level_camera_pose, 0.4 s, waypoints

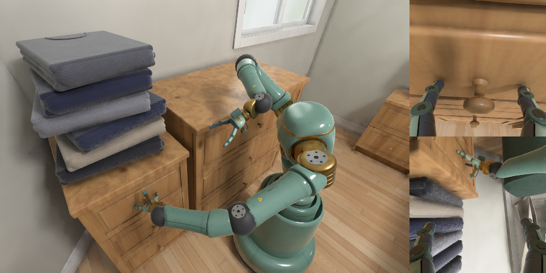R 54 375 474, -79 50 -36, 41 0 -91, 83, tips 0 -50 96, 0 49 97. L -216 665 417, -54 54 64, 77 0 64, 78, tips 0 48 97, 0 -41 100. Camera 762, 2 63 78, 100 -3 0
R513594368421550464541500409083t500500500i500500500 L446666354446554564577500564078t500500500i500500500

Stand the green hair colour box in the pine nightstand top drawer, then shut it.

L446666355446554564577500564083t500502500i500490497
